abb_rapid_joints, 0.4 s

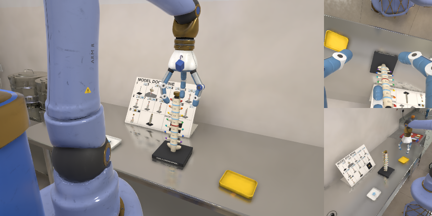R joints -4 -5 -36 108 -3 77 -87, 333 -196 337, 0 0 -100, 58 81 0, 80, tips 0 -54 147, 39 23 147, -39 23 147. Torso joints 530. Base. Camera -270 -190 525, 93 8 -35, 10 -99 4
MoveAbsJ [-3.6,-5.1,-36.5,107.5,-3.3,76.6,-86.6], vmax, fine, tool0;
g_MoveTo 80.2;
Set_thumb [0.0,-54.0,146.7];
Set_index [39.1,22.6,146.8];
Set_middle [-39.1,22.6,146.9];
Set_torso [530.0];
Set_base [0.0,0.0,0.0];

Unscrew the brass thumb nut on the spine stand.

MoveAbsJ [-3.0,-1.4,-35.5,102.1,-0.8,79.0,-69.3], vmax, fine, tool0;
g_MoveTo 59.7;
Set_thumb [0.0,-42.0,146.7];
Set_index [30.6,17.5,145.9];
Set_middle [-30.6,17.5,145.9];
